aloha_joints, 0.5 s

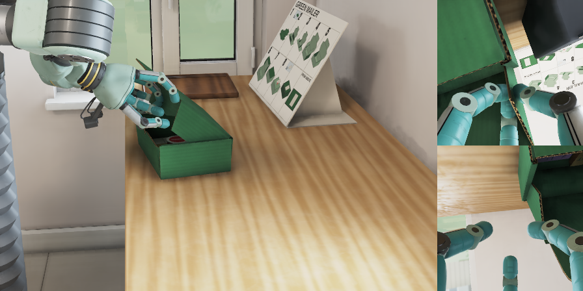R joints 97 42 -118 141 49 -103 91, 512 -165 945, 84 6 -54, 28 80 53, 44, tips 0 -30 147, 26 15 147, -26 15 147. L joints 85 21 -121 125 51 -124 83, 550 93 890, 92 6 -40, -12 98 -13, 0, tips 0 11 147, 7 -2 146, -4 -4 146. Torso joints 326. Base. Camera 237 -1470 1355, 27 90 -34, 96 -29 0
[1.491, 0.370, -2.108, 2.174, 0.888, -2.172, 1.448, 0.00, 0.000, 0.011, 0.147, 0.007, -0.002, 0.146, -0.004, -0.004, 0.146, 1.685, 0.732, -2.061, 2.465, 0.856, -1.805, 1.581, 0.31, 0.000, -0.030, 0.147, 0.026, 0.015, 0.147, -0.026, 0.015, 0.147, 0.326, 0.000, 0.000, 0.000]

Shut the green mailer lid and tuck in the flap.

[1.492, 0.369, -2.108, 2.174, 0.889, -2.170, 1.447, 0.00, 0.000, 0.000, 0.140, -0.007, 0.004, 0.137, 0.009, 0.005, 0.137, 1.729, 0.866, -1.931, 2.440, 0.914, -1.494, 1.594, 0.31, 0.000, -0.030, 0.147, 0.026, 0.015, 0.147, -0.026, 0.015, 0.147, 0.326, 0.000, 0.000, 0.001]
